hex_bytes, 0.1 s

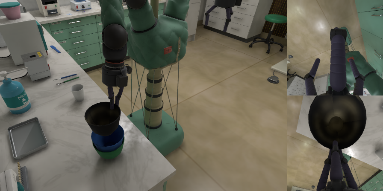R -110 463 541, -9 98 -19, -99 -10 -9, 8. L 341 294 884, 0 100 0, -81 0 -58, 102. Camera 682, 0 61 79, 100 0 0

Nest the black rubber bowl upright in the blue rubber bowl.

7F6808807800800800FFF800800800800800800000
